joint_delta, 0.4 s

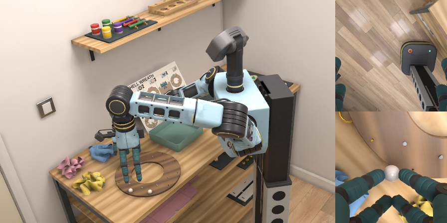R joints 46 32 -40 70 47 -87 -76, 586 -281 96, 14 2 -99, -9 100 1, 14, tips 18 -15 131, 19 16 131, -19 8 131, -19 -6 131. L joints -17 141 28 76 -43 102 -78, 452 356 525, 0 0 -100, 0 -100 0, 112, tips 19 66 131, 19 -66 131, -19 -66 131, -19 66 131. Torso joints 772. Base. Camera 344 1248 1242, -2 -85 -53, -99 8 -10

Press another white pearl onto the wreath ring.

R551403460362474552443486t500502499i500496499m500498499r500503499 L501500500501500500500500 B500500500
